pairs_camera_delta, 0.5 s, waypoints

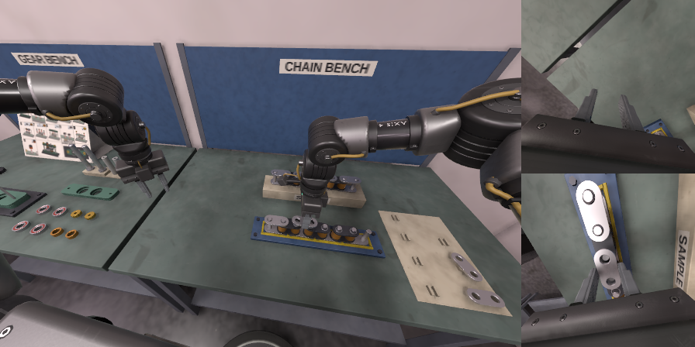R 141 146 551, 0 81 58, 16 -58 80, 36. L -318 52 536, 0 75 66, 86 -34 39, 39. Base. Camera 562, 0 -75 -66

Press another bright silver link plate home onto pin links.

R: position x=+0 y=+2 z=+3 rotation rx=+0.0 ry=+0.0 rz=-0.6 grip=-35 | L: position x=+0 y=+0 z=+0 | base forward=+0 left=+0 turn_left=+0.0
